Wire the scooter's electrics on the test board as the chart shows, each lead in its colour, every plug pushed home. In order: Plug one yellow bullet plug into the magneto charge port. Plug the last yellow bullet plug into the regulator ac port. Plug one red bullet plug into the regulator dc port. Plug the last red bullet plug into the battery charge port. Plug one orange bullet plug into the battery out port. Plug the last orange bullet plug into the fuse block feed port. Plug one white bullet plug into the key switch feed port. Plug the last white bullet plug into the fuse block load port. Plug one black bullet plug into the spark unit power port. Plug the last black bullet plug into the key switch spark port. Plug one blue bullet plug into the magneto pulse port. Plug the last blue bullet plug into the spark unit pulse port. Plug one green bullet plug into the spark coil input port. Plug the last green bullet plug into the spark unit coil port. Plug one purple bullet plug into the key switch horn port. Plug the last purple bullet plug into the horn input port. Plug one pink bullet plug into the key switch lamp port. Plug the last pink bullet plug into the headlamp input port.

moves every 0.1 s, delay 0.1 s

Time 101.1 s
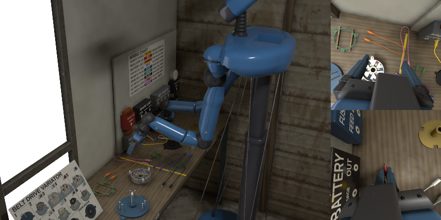C524 R508804859511587549598500478011e577741805 L455775721462591519544499590094e552747699

R495496495500486500500
R495497496500486500500
R494497496500485500500
R495498495500485500500
R495498496500486501500
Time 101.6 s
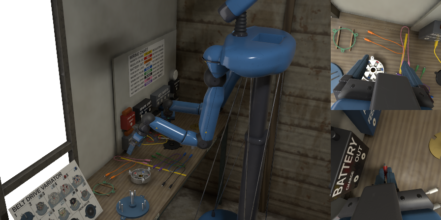C524 R505802857497586551600500506011e583744803 L455775721462591519544499590094e552747699

R495499496500486501500
R495499496500486500500
R495500496500486500500
R495500497500486500500
R495500497500485500500
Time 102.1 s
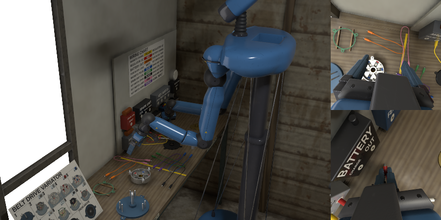C524 R502802855483586548594500533011e588745802 L455775721462591519544499590094e552747699

R495500497500485500500
R495500498500486501500
R494500498500486501500
R494500497500486500500
R494500498500486500500
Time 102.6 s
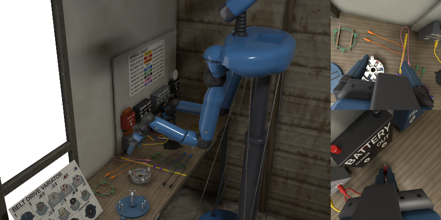C524 R499802853470586541581500558011e591746801 L455775721462591519544499590094e552747699

R494500498500486500500
R493499498500485500500
R493499498500485500500
R492500499500486500500
R491500499500486500500
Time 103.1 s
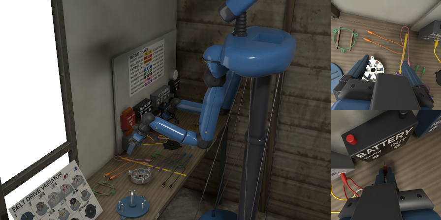C524 R495802852460586532562500578011e591746802 L455775721462591519544499590094e552747699

R491500500500487500500
R491501501500489500500
R492501502500492500500
R495500502500495500500
R498500500500497500500
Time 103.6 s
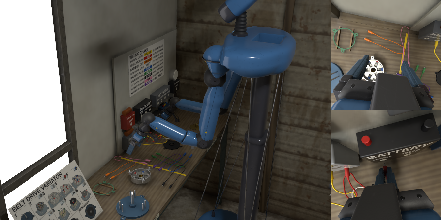C524 R490802853455586523545500589011e588745805 L455775721462591519544499590094e552747699

hold
R500500500
hold
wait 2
R498499501
R497499502
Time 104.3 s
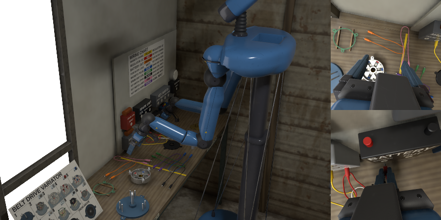C524 R490802853454586522544500590011e588745805 L455775721462591519544499590094e552747699

R497500502
R498500502
R498499501
hold
R499499501
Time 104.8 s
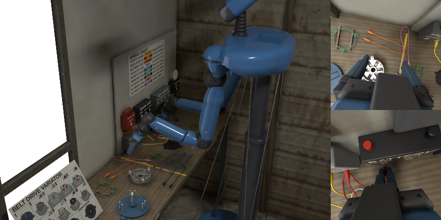C524 R488802853455586522544500590011e587744806 L455775721462591519544499590094e552747699

R498499501
hold
R498499502
R498500502
R498500502
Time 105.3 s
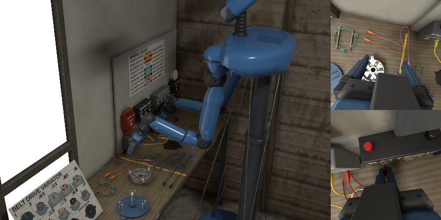C524 R488802854455586522543500590011e586744806 L455775721462591519544499590094e552747699

R497500502
hold
R497500502
R496500503
R500500500500500500500
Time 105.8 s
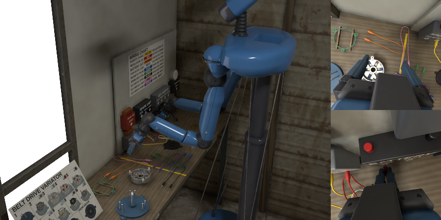C524 R488802854455587522543500590011e585744806 L455775721462591519544499590094e552747699

R500499500
hold
hold
hold
hold
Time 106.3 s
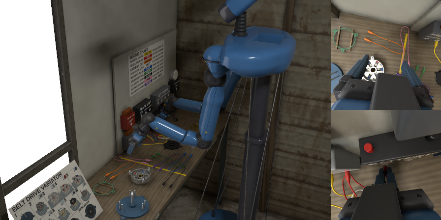C524 R488802854455587522543500590011e585744806 L455775721462591519544499590094e552747699

hold
R500500501500500501500
hold
R499500502
hold
R498500502
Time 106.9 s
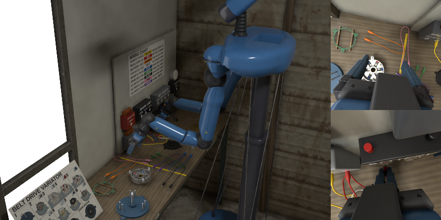C524 R488802854454586521543501590011e586744806 L455775721462591519544499590094e552747699

R497500502
R497500503
R496499503
hold
R495499504
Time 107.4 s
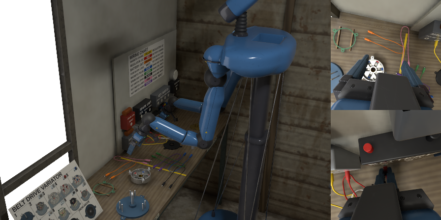C524 R487803854455587521543501590011e585744806 L455775721462591519544499590094e552747699

hold
R499500501500500500500
R500500501501500501500
hold
hold
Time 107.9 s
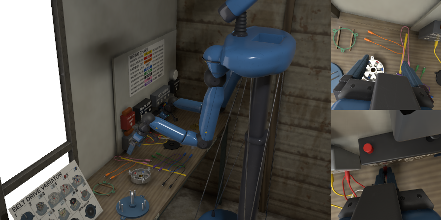C524 R487803854454586521543501590011e586744806 L454775721462591519544499590094e552747699

hold
hold
R499499501
R498499502501501500500
hold
hold
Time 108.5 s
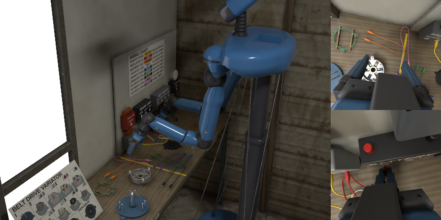C524 R487803854455587522543500590011e585744806 L455775721462591519544499590094e552747699

hold
R497499503
hold
R497499502
hold
R497498502
R497498503
hold
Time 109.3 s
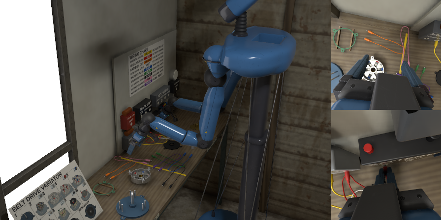C524 R487803854455587521543500590011e585744806 L455775721462591519544499590094e552747699

R498498504
R498499504
R497500504
hold
hold
R497501503
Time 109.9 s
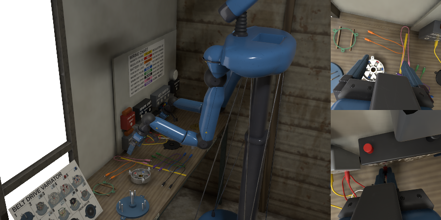C524 R487803854455587521543500590011e585744806 L455775721462591519544499590094e552747699

R497501502
R497500502
hold
R496499501
R496498501
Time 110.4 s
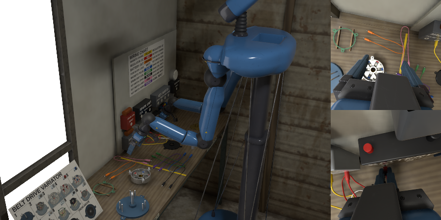C524 R487803854455587522544500590011e585744806 L455775721462591519544499590094e552747699

R497497502
hold
R496496501
R497496502
R497497503
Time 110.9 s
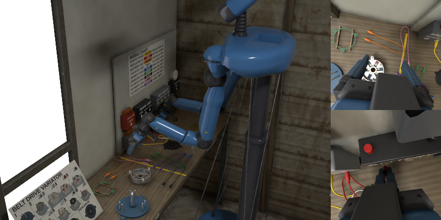C524 R487802854456587522544500590011e585744806 L455775721462591519544499590094e552747699

R497498504
hold
R497500504
R497501504
hold
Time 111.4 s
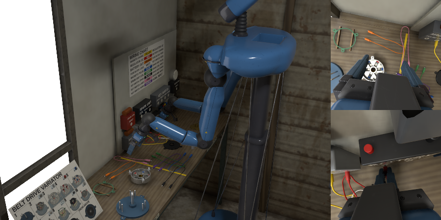C524 R487802854455587521543500590011e585744806 L455775721462591519544499590094e552747699

R498502504
R497503503
R497502502
R497500502
hold
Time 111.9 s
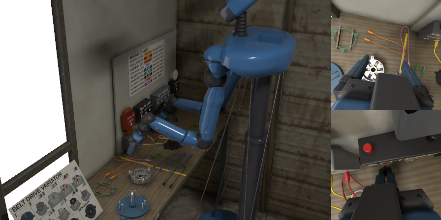C524 R487803854455587522543500590011e585744806 L455775721462591519544499590094e552747699

R497498502
hold
R497498503
hold
R497497502499500502500
hold
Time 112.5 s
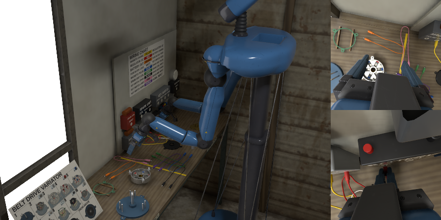C524 R487803854455587521543501590011e585744807 L455775721462591519544499590094e552747699

R497497502
R497497503503500500500
R497497503504500500500
R496498502502501501500
R496497502499501503500
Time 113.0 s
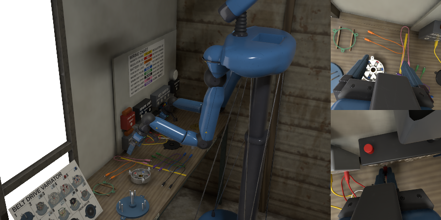C524 R487803854456587522544499590011e585744806 L455775721462591519544499590094e552747699

R497498502498500503500
hold
R496499503503500500500
R496499502504500499500
hold
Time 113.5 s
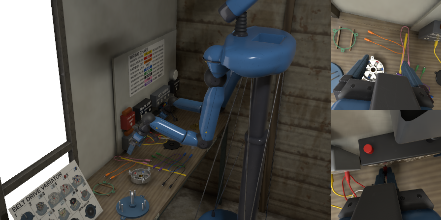C524 R487802854456587523543499590011e585744806 L455775721462591519544499590094e552747699

R496500501499500502500
R496500501497500503500
R496499501
R497499501502500501500
R496499501504500500500
